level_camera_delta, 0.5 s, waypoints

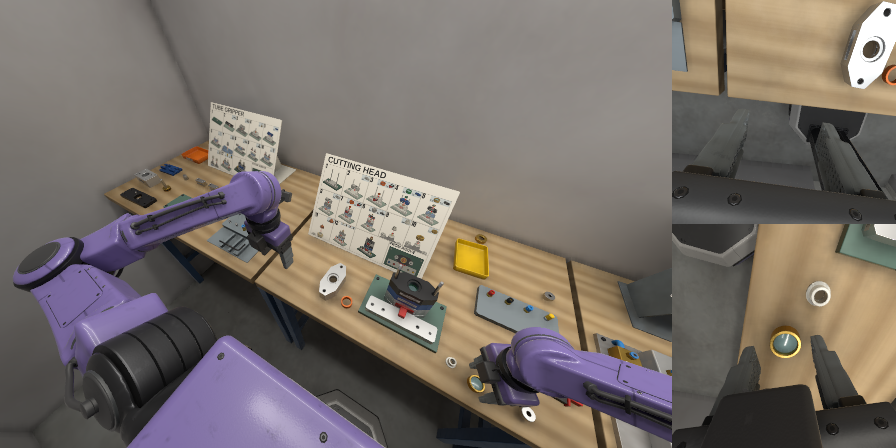R 328 608 81, 0 100 0, 7 0 100, 52. L -153 480 333, 0 100 0, 84 0 -54, 66. Base. Camera 651, 0 73 68, 100 0 0

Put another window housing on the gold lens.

R502525501500500500500 L500500500 B500500500
